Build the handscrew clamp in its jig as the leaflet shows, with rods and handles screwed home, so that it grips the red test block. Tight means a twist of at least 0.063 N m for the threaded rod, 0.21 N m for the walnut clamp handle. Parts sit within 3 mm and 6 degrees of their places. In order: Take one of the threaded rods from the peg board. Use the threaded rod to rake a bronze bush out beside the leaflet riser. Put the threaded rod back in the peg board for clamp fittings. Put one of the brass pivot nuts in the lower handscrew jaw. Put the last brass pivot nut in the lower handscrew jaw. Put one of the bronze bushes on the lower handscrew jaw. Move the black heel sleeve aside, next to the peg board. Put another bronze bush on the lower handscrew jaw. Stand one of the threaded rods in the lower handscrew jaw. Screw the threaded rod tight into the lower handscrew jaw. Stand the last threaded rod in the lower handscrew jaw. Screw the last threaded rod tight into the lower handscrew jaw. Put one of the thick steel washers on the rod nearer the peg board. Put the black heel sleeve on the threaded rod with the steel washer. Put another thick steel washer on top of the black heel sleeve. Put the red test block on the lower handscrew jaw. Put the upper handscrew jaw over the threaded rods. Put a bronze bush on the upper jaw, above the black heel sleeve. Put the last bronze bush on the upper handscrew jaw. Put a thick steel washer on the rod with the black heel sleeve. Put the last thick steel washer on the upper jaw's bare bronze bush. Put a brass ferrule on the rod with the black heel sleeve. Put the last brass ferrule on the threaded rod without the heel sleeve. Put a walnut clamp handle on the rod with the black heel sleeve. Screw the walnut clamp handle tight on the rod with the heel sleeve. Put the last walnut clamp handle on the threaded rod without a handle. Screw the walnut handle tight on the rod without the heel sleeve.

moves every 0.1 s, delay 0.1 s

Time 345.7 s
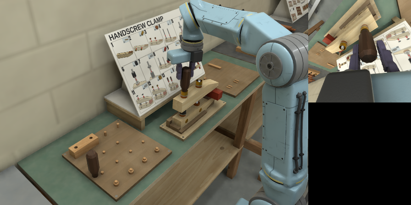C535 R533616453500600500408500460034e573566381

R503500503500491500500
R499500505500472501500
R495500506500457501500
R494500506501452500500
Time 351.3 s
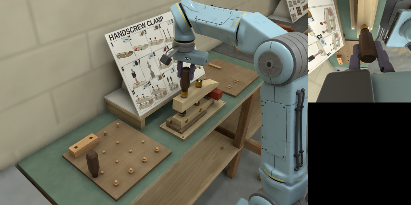C535 R527616453500600500585500447029e573566384

R504500504499551500500
R505500503499551500500
R505500502499550500500
R506500501499550500500
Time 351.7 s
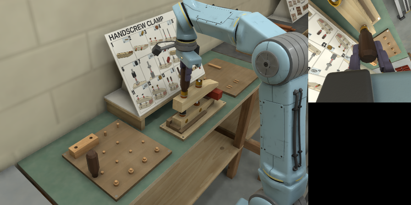C535 R529616455500600500524500403029e572567384

R506500500499551500500
R506500498500551500500
R506500497500551500500
R505500497499549500500
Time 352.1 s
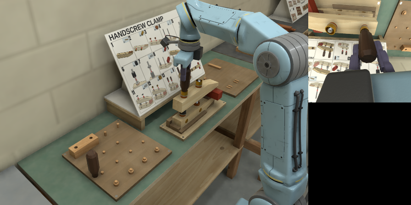C535 R532616454500600501449501414029e572566383

R504500496499548500500
R503500496499537500500
R501500498500518501500
hold
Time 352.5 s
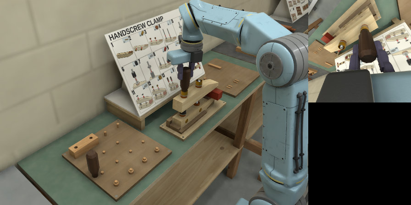C535 R533616453500600501409501459029e573566381

R500500500
hold
R500500500499500500514
R500500500499500500505
R500500500
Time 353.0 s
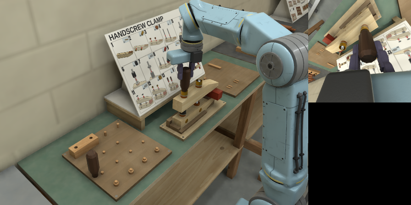C535 R533616453501600500408501460032e573566381

hold
R501500501500500500509
R503500502
R503500503500489500500
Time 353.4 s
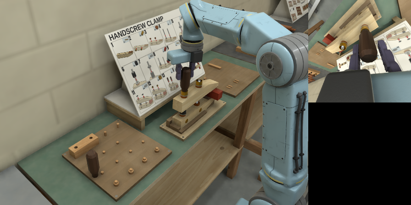C535 R534616453500600500408500460040e573566381

R499500505500469501500
R495500506500456501500
R493500506500452500500
R492500504500451500500
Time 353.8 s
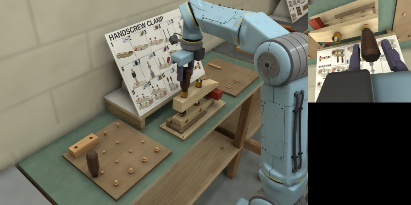C535 R533616455500600500438500421043e572566382

R492500502500450500500
R491500501500449500500
R490500499500448500500
R491501497500448500500
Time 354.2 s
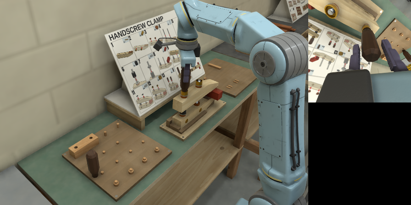C535 R529616456500600500510500401043e571567385

R492500495500447500500
R493500494500448500500
R495500493500448501500
R497500492500449501500
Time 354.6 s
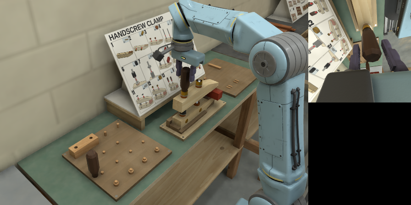C535 R526616454500600500579500439043e571567385

R498500491500450500500
R499500491501451500500
R501500491500450500500
R502500491500451500500
